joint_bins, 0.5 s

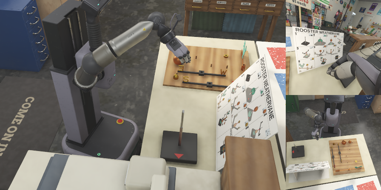R joints 150 30 68 72 -79 -85 87, 546 -114 1063, 31 36 -88, 75 -66 0, 0, tips 12 34 104, 14 42 105, 5 37 55, -8 34 49. Torso joints 478. Base. Camera 777 -1109 1799, -29 68 -67, 92 39 -1

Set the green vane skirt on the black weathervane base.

127 127 128 127 128 128 128 0 128 128 128 128 128 128 128 128 127 128 129 127 128 28 128 128
